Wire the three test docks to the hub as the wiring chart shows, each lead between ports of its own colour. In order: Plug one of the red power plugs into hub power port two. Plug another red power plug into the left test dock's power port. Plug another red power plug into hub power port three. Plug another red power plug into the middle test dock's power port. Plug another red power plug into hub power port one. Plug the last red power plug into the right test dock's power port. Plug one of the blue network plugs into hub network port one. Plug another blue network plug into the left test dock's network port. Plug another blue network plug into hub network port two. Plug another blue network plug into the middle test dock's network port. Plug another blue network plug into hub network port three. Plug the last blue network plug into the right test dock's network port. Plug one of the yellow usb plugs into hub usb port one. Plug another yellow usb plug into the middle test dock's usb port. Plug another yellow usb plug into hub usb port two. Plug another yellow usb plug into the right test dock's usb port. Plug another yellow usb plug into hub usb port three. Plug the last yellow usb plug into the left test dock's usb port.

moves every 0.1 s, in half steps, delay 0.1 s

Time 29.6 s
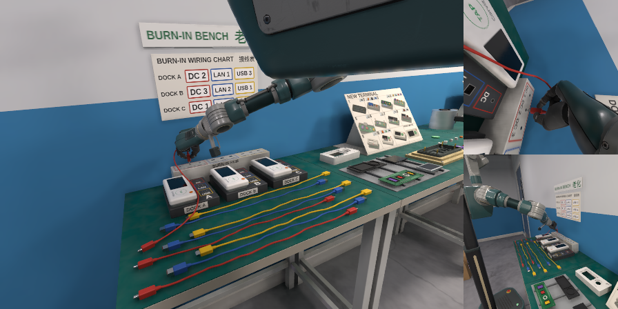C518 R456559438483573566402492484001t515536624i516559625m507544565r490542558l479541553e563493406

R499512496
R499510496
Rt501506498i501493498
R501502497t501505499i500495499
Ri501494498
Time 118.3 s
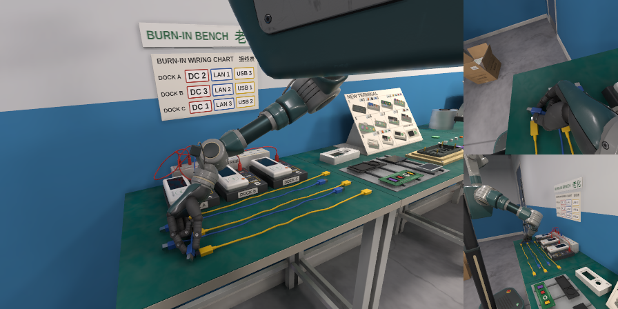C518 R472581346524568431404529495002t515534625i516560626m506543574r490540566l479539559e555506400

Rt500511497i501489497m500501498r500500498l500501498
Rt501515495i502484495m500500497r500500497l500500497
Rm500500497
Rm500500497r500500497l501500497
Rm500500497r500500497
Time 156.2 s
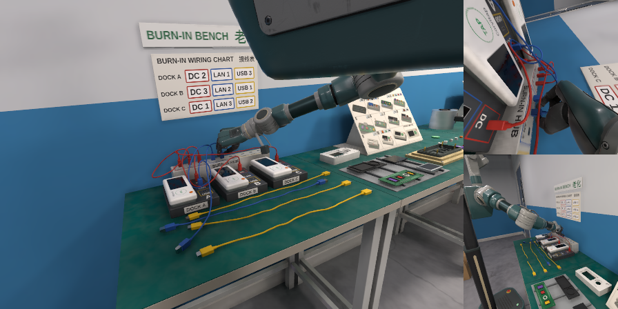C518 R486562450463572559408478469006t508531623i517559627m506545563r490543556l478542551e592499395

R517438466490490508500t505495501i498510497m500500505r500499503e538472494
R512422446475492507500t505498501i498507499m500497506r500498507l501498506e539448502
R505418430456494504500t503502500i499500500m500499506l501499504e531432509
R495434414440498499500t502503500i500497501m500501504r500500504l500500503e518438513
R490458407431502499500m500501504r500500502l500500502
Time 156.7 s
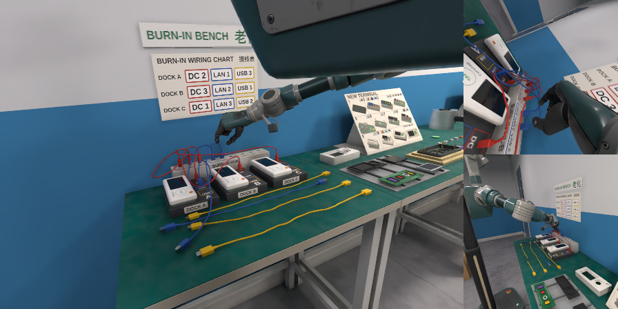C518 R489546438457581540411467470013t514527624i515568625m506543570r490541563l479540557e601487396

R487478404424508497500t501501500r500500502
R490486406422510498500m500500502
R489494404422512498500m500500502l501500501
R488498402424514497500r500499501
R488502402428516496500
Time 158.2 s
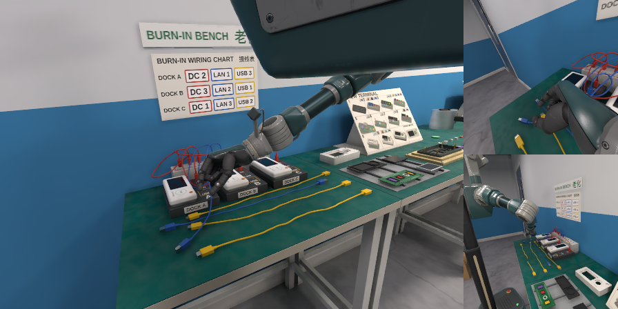C518 R481559366455564437417495555010t515529624i515565626m506544574r490540566l479539559e594489399

R477564455511502483500
R480550469510500488500
R486538475
R494522485
hold
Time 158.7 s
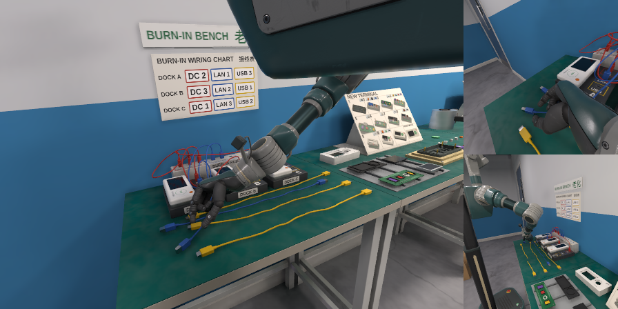C518 R476573357460570441418501557010t515529624i515565626m506544574r490540566l479539559e578495403

R499500498
hold
R499500496
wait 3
R501500497
R501502497
hold
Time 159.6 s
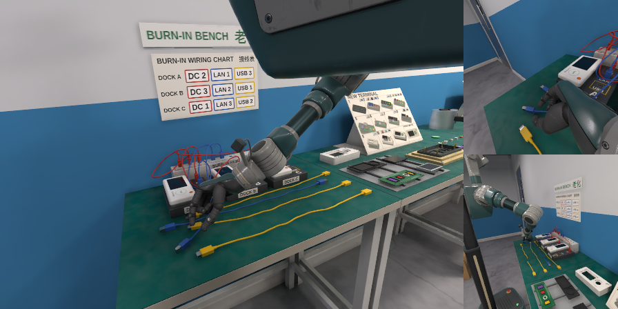C518 R476574357460570441418500557010t515529624i515565626m506544574r490540566l479539559e577496403

hold
hold
R486504491t500499500
R470512484t500498500i500501500
R466520479503498501500
R473522480
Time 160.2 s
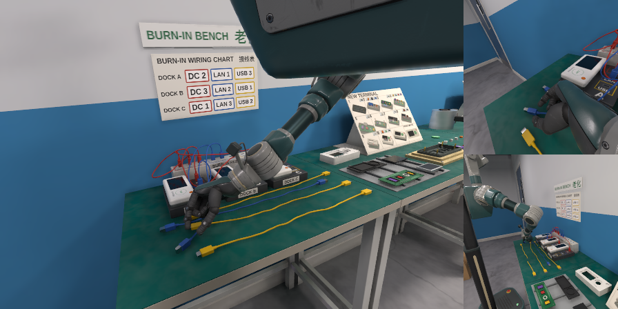C518 R473576355460570441418500557012t515528624i515566626m506544574r490540566l479539559e574498402

R485522482
R494520483
R502514484
R509508486
R512504487
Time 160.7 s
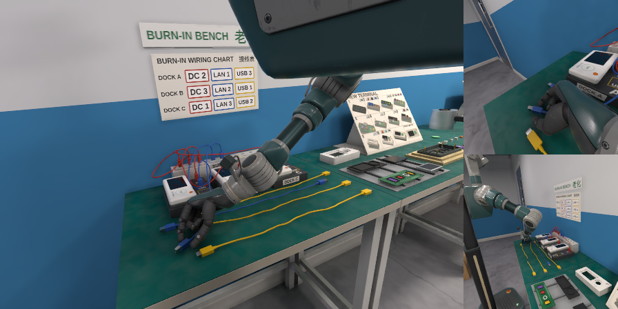C518 R470580351460571442417499556013t514527624i515566626m506544574r490540566l479539559e569503400

R513504489l500499501
R510502492
R506500493
hold
hold
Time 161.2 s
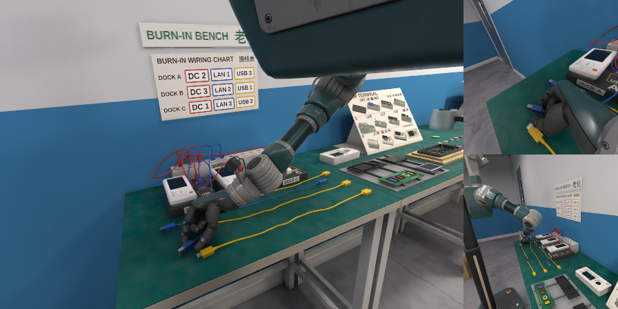C518 R473581349460571442417499556013t515527624i515566626m506544574r490540566l479539560e571504400

hold
R489498504
R477500513
R472500517
R476502516
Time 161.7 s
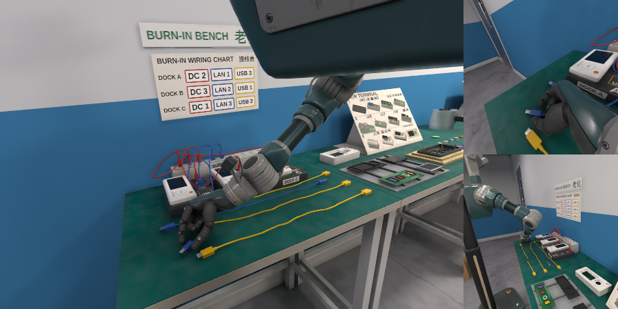C518 R470581351460571442417499556013t515527624i515566626m506544574r490540566l479539560e569504400

R493500503l500501500
R508500493
R517498487
R513494489
R509492490
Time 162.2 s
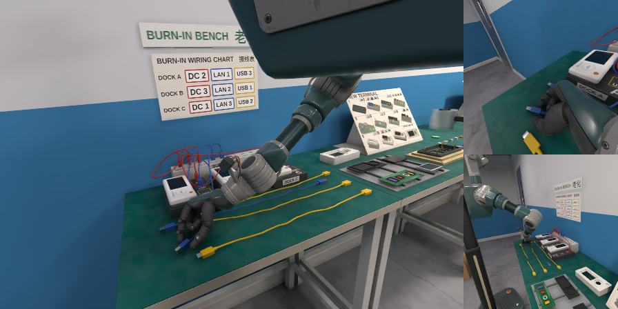C518 R470581351460571442417499556013t515527624i515566626m506544574r490540566l479539560e569504400

R507492491
R509492490
R509494490
R508496493
R504498494
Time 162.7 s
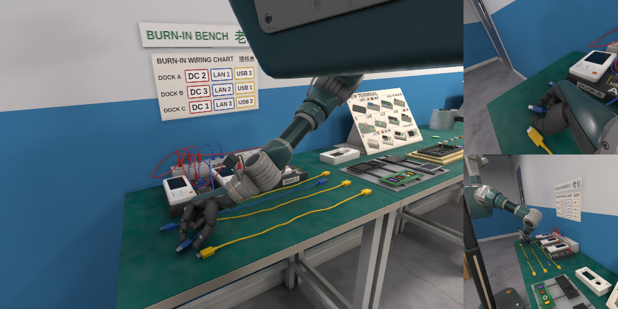C518 R472580350460571442417499556013t515527624i515566626m506544574r490540566l479539560e570503400

hold
hold
hold
R504496494
R508494493
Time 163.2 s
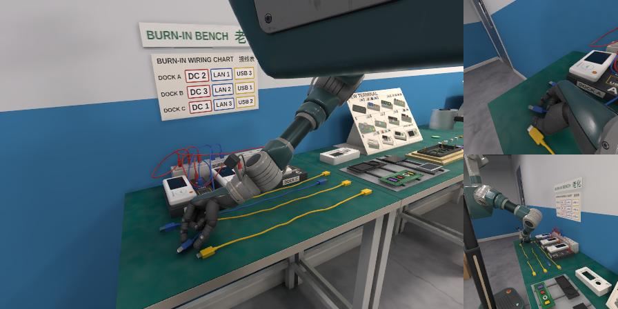C518 R472579349460571442417499556013t515527624i515566626m506544574r490540566l479539560e571503400

R506494493
hold
R499498498
hold
hold
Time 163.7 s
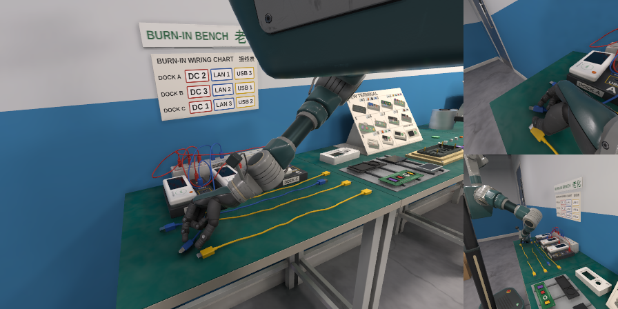C518 R473578348460571442417499556013t515527624i515566626m506544574r490540566l479539560e571502401

R501500497
hold
hold
hold
R504500494
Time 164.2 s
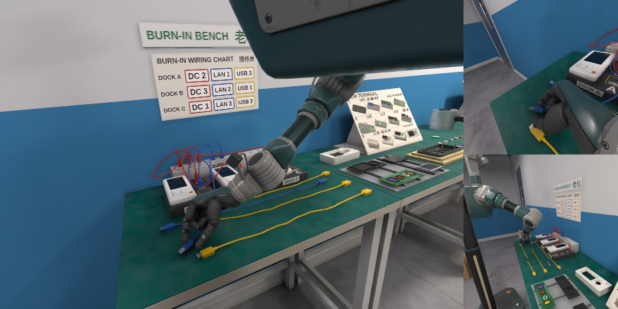C518 R474579348460571442417499556013t515527624i515566626m506544574r490540566l479539560e571502401

R508502493
R508502493
R504500494
hold
hold
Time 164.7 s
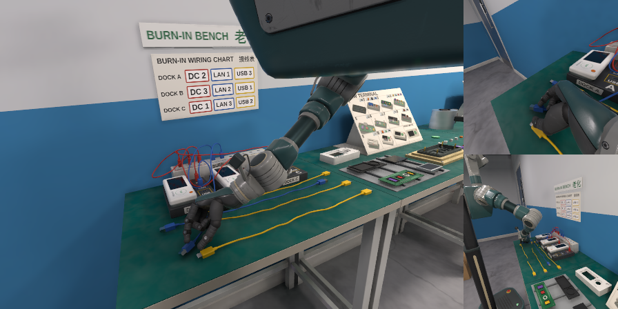C518 R475579348460571442417499556013t515527624i515566626m506544574r490540566l479539560e572502400

hold
R504502494
R510502492i499500499
R512504491
R508502493
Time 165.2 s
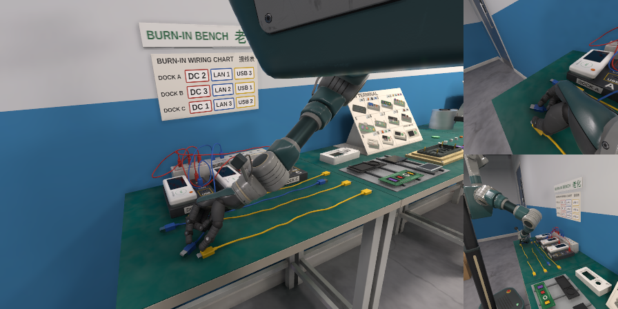C518 R476579347460571442417499556013t515527624i515566625m506544575r490540566l479539560e573503400

R499498496
R488496502
R479496508
R478500510
R488502507
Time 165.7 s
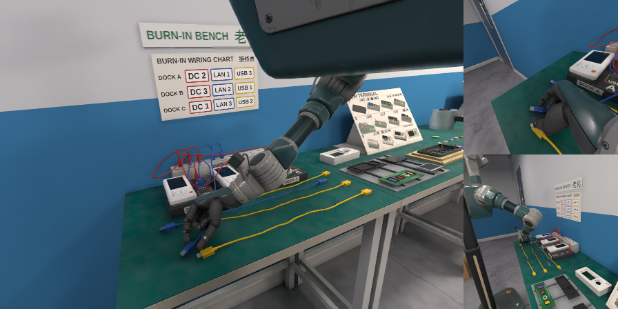C518 R474579348460571442417499556013t515527624i515566625m506544575r490540566l479539560e572502400

R493500505
hold
hold
hold
hold
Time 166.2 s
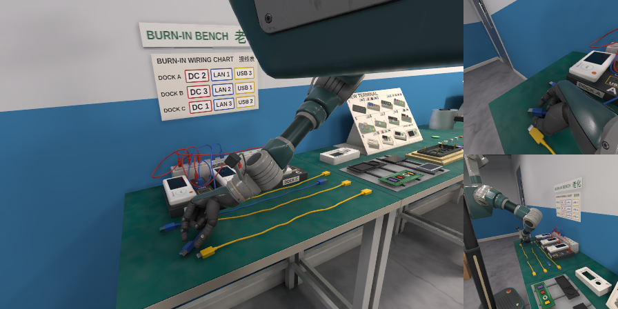C518 R473579349460571442417500556013t515527624i515566625m506544575r490540566l479539560e571502401

hold
hold
hold
R495500498503496497500
R490498497509492495500e473484514
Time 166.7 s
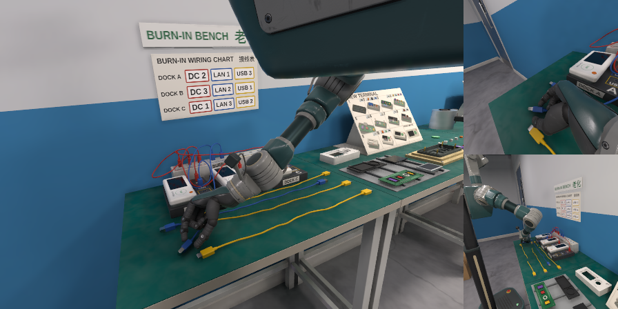C518 R473579349460571442417500556013t515527624i515566625m506544575r490540566l479539560e571502401

R485498499514488491500e458476518
R485500501514486491500e454470520
R487498501512488493500
R494500500509490495500
R497498497505494496500
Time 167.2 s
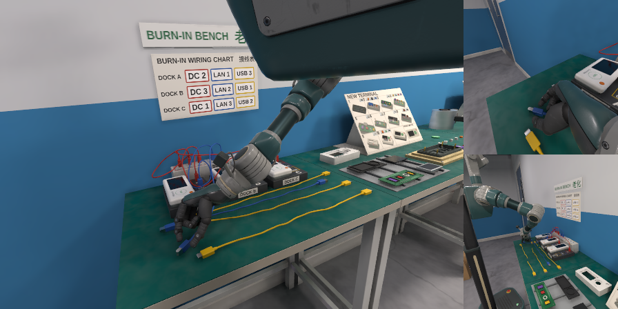C518 R470579350471579446412500547013t515527624i515566625m506544575r490540566l479539560e561497405

hold
R499498496502500499500
hold
hold
R499500498
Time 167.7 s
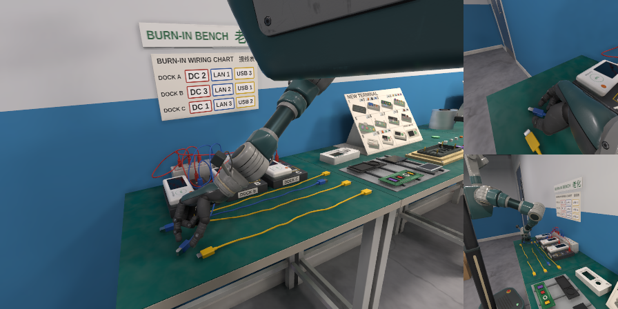C518 R469579350473580447411500546013t515527624i515566625m506544575r490540566l479539560e558495406

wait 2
R498508501t500501500
R496514501500498500500t501503500i501499500m500500499l500500499
R498518501t501507498i501494499m500500497r500501498l500500498e494508496
R499514498t501500500i500501500m500499500r500501500l500499500e493504498
R499510498t500503500i500498500m500499500r500500499l501500500e496502500
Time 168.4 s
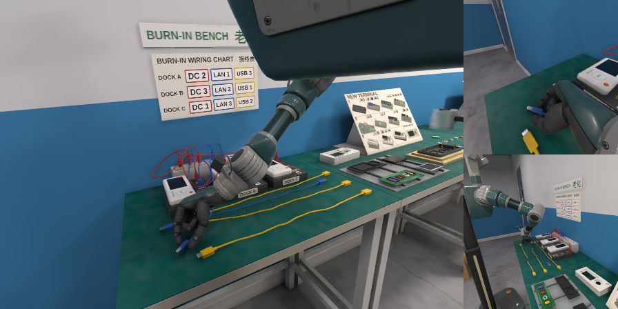C518 R469582350473580446411500545007t515531623i516563624m506544573r490540565l479539559e557496405

R499504498t500506499i501495499m500500498r500500498l500500498e499502498
Rt500509498i501492498m500500497r500500497l501500497e501504497
Rt500508498m500500497r500500497l501500497
Rt498493502i499506502m500500502r500500502l500500502
Rt498496501i499506502m500501504r500500503
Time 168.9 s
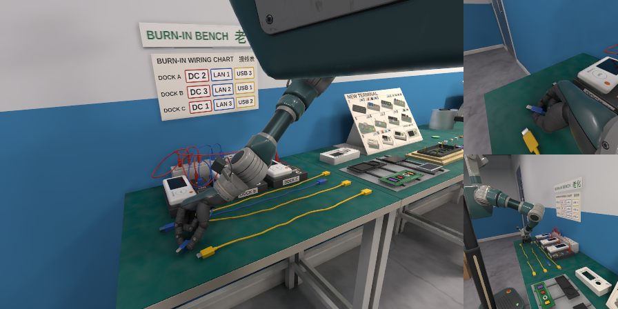C518 R469582350473580446411500545002t517534623i516559624m506543570r490540563l479539556e557496405

Rt499501500i499500500m500501502r500500502l500500502
Rt499508498i500493498m500500497r500501498l500501498
Rt500509498i501492498m500500497r500500497l501500497
Rm500500497r500500497l501501497
Rt499509497i501494498m500500497r500500497l501501498
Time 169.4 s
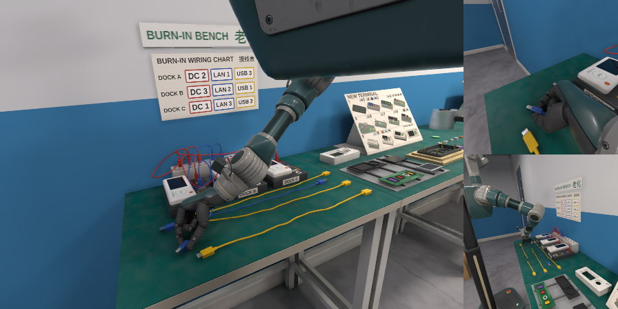C518 R469582350473580446411500545001t517535623i516559624m507544571r490540563l479540556e557496405

Rm500500497r500500497l500500498
Rm500500497l500500498
R499502498m500500497r500501497l500500498
Rt499509498m500500497r500501497l500501498
hold
R499498498t499511497i501492498m500501498r500501498l500501498
R504482500t500516494i502486495m500501498
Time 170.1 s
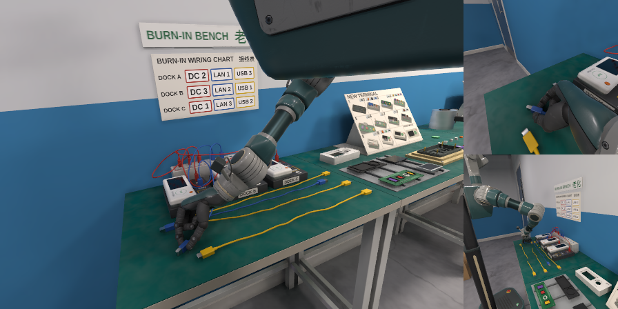C518 R469582350473580446411500545001t517535624i516559624m507544565r490541558l478541552e557496405

R511462506501500504500t500513496i502488496
R533436513509504514500t500507498i501492498r499501499
R554420518522508524500t500505499i501494499
R572422522546514530500t500506498i501493498
R578434524565518529500t501509497i502490497
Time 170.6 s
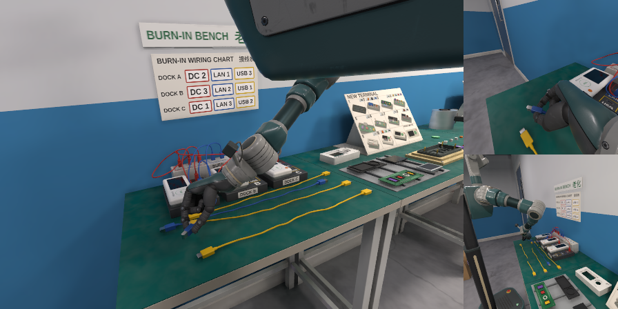C518 R475571353465581453412490547001t516536624i516560625m507545563r490542556l478542551e568490407

R580448523578520524500t501511496i502489496
R580460523582520518500t501513495i502487495
R578476524583520511500t501515495i502485494
R576488526584522500500t502517494i503484493e533542468
R575498527579524487500
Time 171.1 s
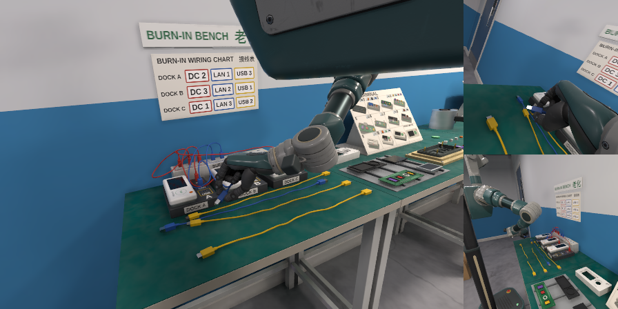C518 R494558363447584515425446538001t516536623i516559625m507545563r489543556l478542551e586493401

R577502528572528477500i503484494
R578504530564534467500e514544469
R576502531554540458500e522546462
R572500537543546451500e530546454
R562500545533552447500e530548450
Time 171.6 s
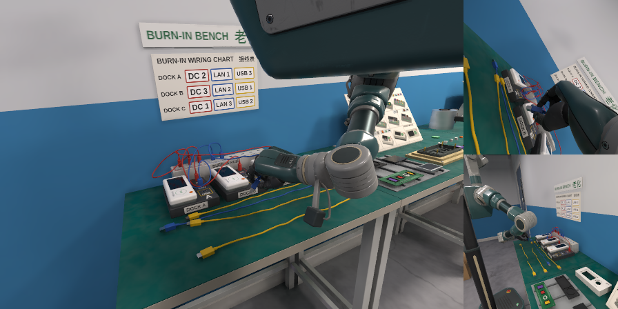C518 R515557373476566571420445524000t516537623i517559625m507545563r489543556l478542551e591504393

R540504564520558447500e514548454
R512506581507562452500e492550462
R487506589494562462500e476552466
R473506587481560473500e466556466
R467506581472556483500e458556463
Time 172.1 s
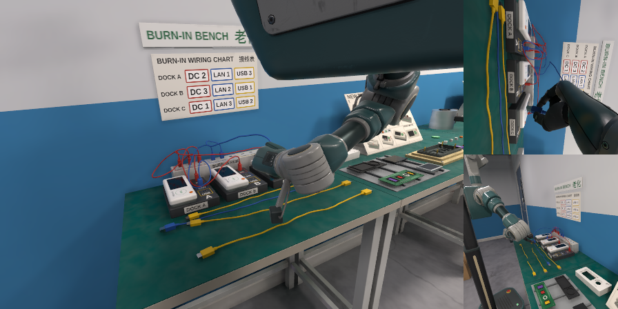C518 R525558391539553575422475558000t516537623i517559625m507545563r489543556l478542551e592516383

R465508576470550488500e446558461
R463508572471542492500e441554463
R466508569478534493500t503516494i502483493e437546469
R474506555489520494500e449532474
R482506537498508494500t501517494e468522478
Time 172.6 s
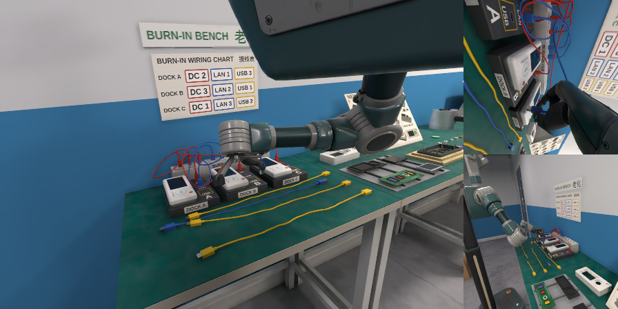C518 R518560409570560538452500588000t516537623i517559625m507545563r489543556l478542551e578530374

R491504516e484516480
R496502506502500499500t500515495i502486495e494512485
Rt500509497i501492497e498506490
Rt500507498i501494498
Ri501493498
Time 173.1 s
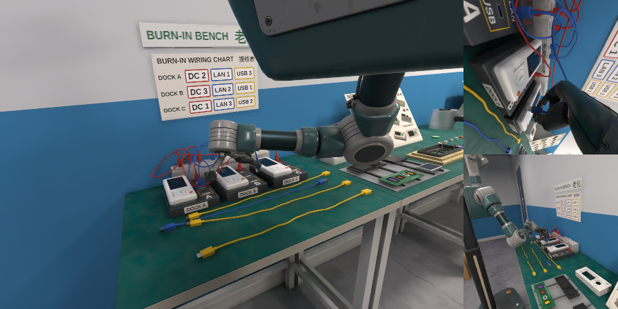C518 R516561415573559535455503589001t516536624i516559625m507545563r489543556l478542551e573534370

Rr500501500
hold
hold
R490502512501500502500e491506493
R480508531501500504500e480512488
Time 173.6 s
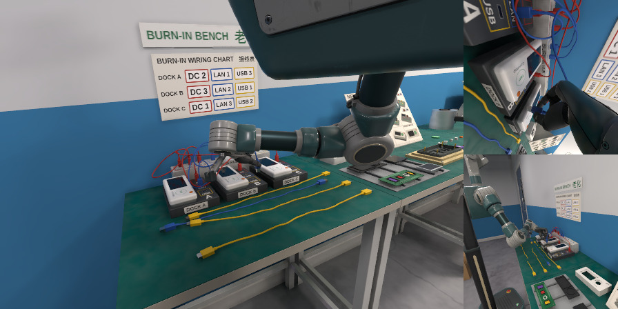C518 R515561415573559535455502589001t515536624i516560625m507545563r490543556l478542551e573534370

R470512544502500506500e472508494
R467514549505500507500
R471516547505500507500t501509497i502491497
R477518541502498506500t501511496i502489496
R484516530501498504500t501513496i502487496
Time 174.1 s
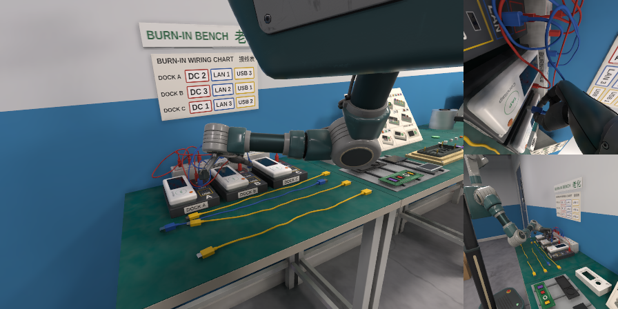C518 R509564426571561536456499590001t515536624i516560625m507545563r490543556l478542551e566535369

R490514519t501515495i502485495
R495510508t501509497i501491497
R497504503t501507498i501492498
hold
hold
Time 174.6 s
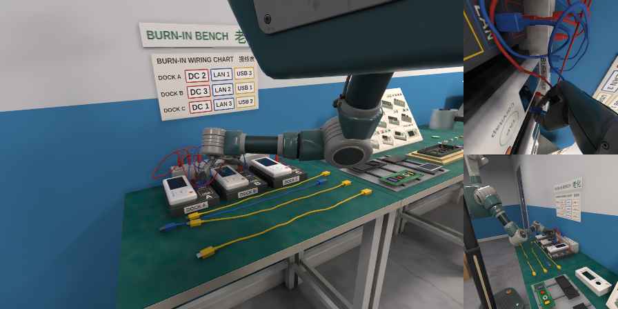C518 R506568431570562537455498589001t515536624i516560625m507545563r490543556l478542551e564535370

Rt501508498
hold
hold
R503500497500500506500
R505500496501500515500
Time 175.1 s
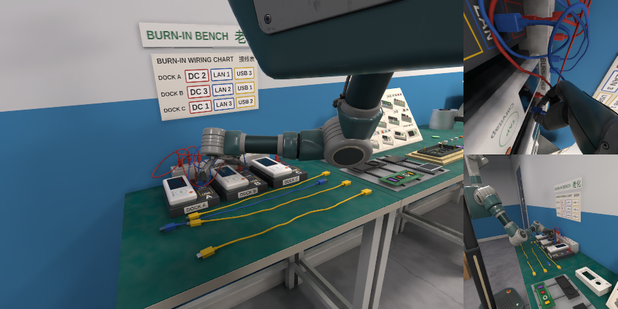C518 R506568431569562537455497589001t515536624i516560625m507545563r490543556l478542551e564535370

R505502496502500516500
R503504497502500512500
R501508497
R499510498
R499512498
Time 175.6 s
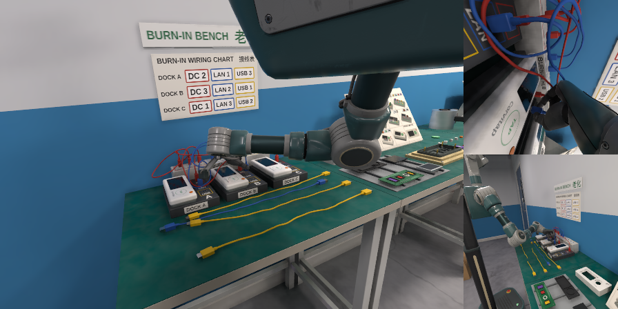C518 R507569431563568538455492589001t515536624i516560625m507545563r490543556l478542551e567535369

R499512498
R499510496t501510497i501490497
R496506495t502512496i502488496
Rt502510497i502490497
Rt502508498i501491497
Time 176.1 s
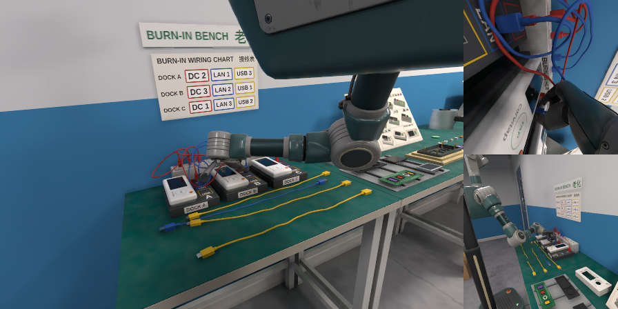C518 R506572431563568538455492589000t514537624i516559625m507545563r490543556l478542551e566535368

hold
hold
R499498498495500510500t502508498i501491498
R501496497490500519500i501492498
R503496497487500527500
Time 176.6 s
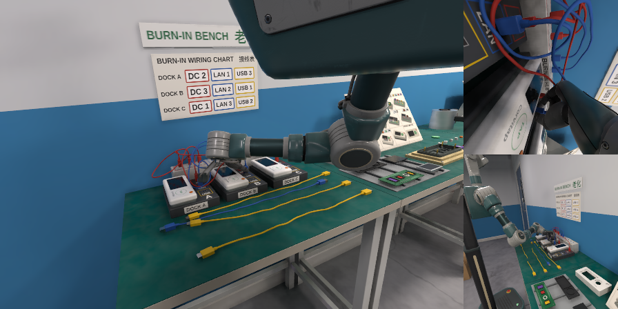C518 R506572431562570537456492589001t514536624i516560626m507545563r490543556l478542551e567535368

R503496497485500529500m500500501r500500501l500500501
R502496499485500529500
R502496499488500524500r500499501
R501498497493500515500m500500501l501500501
hold
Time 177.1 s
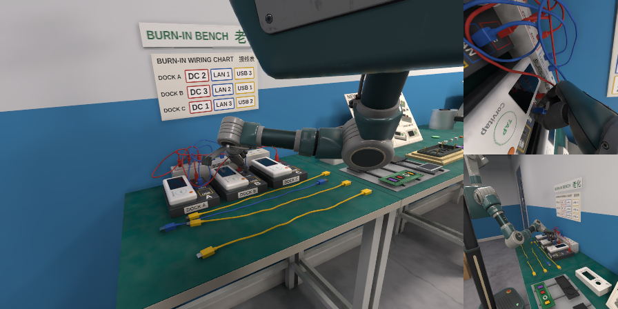C518 R506571431543586528457493590001t514537624i515560626m507545564r490543557l478542552e574535367

hold
Rt502509498i502490497
Rt502512496i502487495
R499506496t503520493i503479492
R500512496t504528488i505472487
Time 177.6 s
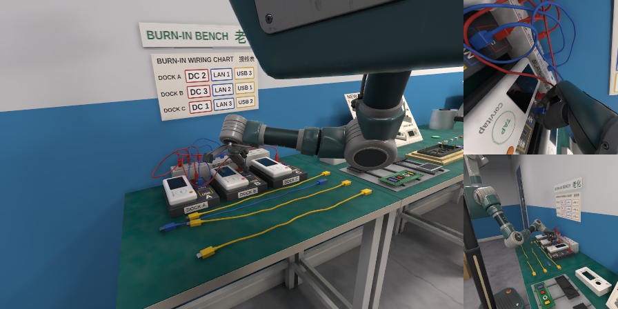C518 R506571430541587527458492590000t514537624i516560626m507545564r490542557l478542552e575535366

R500516496503500501500t505531486i506469485m500500499r500501499l500500499
R502520495503500501500t506532485i507468484
R504522494503500501500
R504524494503500501500r500500499
hold
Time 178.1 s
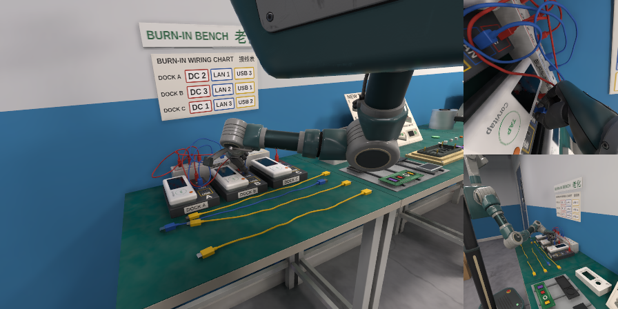C518 R506573430540587529458489590000t512539624i516560626m507545563r490543557l478542551e575535365

R505516496
hold
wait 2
R504508499t507530485
R502500499t506521491i505476490m499500502r500499502l500500501
R500496500t503503498i501493497m499500504r500499504l500499503
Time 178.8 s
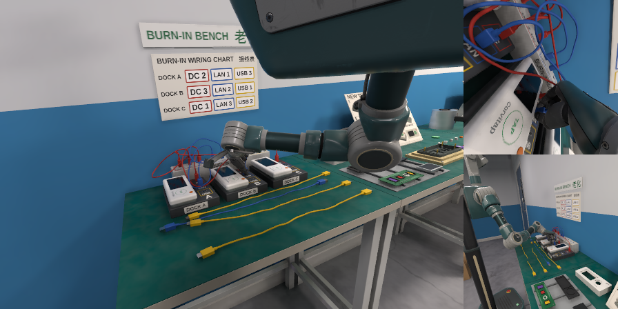C518 R506574430540587530458488590000t512539624i516560626m507545563r490543556l478542551e575536365

R499492496t503492500i500504499m500499506r500498508l501498505
R492480490t503491501i500505500r500499505
R483462483503498501500t502491500i499505500m500500503r500499504l500500502
R475434475511494500500t500496500m500500502r500500504l500500502
R476416471519484499500m500500502r500500505
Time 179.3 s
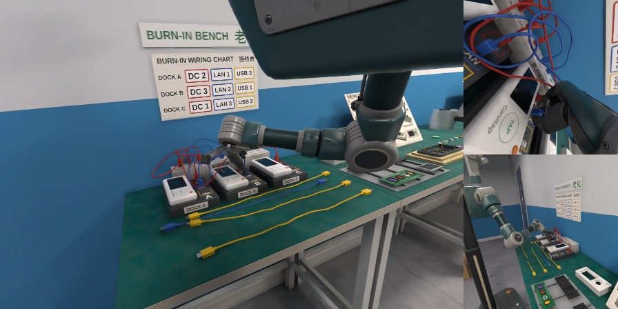C518 R503569428539587531457488589010t515529624i515565625m507544570r490540564l478540556e574536365

R496426472525466503500m500500502
R523450476528448511500m500500502r500500501l500500502
R542468480530438516500m499500502r500500499
R545476483529438519500t500499500
R543482484526440522500m500500502l501499501
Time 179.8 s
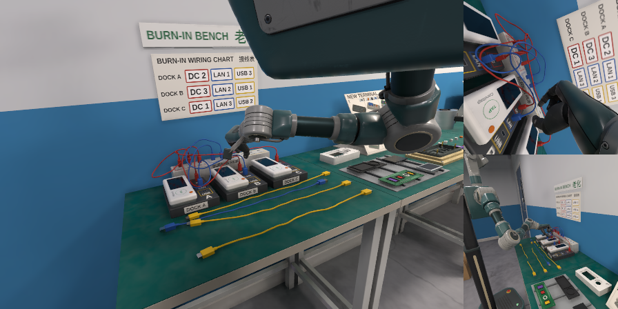C518 R506554424515578561430465562011t515528624i515566625m506544573r490540567l478540559e594527367

R543486488522442524500m500500501
R541490491517446523500
R538494492510448522500e570456441
R532496494505458518500e543508411
R529502497499470509500e513552388
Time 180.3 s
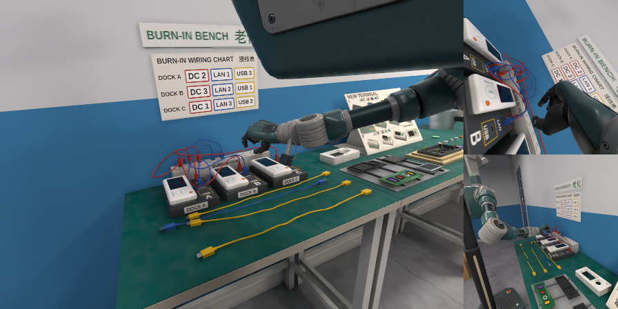C518 R514550422468566568420443517012t515528624i515566625m506544574r490540567l479539560e622505363

R524504501497478503500e473594363
R523502500495478504500e451600371
R525498499494474507500e452574413
R530496501490462506500e474532478
R538496505486452503500e497496531
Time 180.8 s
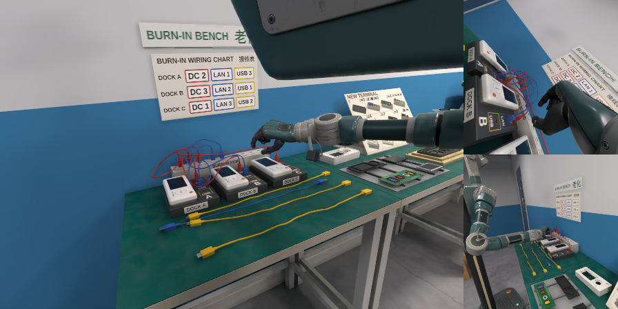C518 R520550421450566557421439502012t515528624i515566625m506544574r490540567l479539560e617521335

R541496508481446496500
R540494508478446487500
R536494505474444478500
R533496502476442471500
R530498501478440466500e494420629
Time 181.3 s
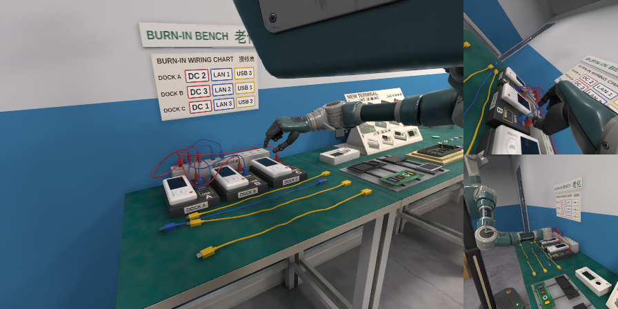C518 R530550421440578516421444475012t515528624i515566625m506544574r490540567l479539560e620514352

R530500501481438460500
R530500499485438454500
R529502497490440452500
R528506494494436451500e431486578
R526508490498432449500e421510562
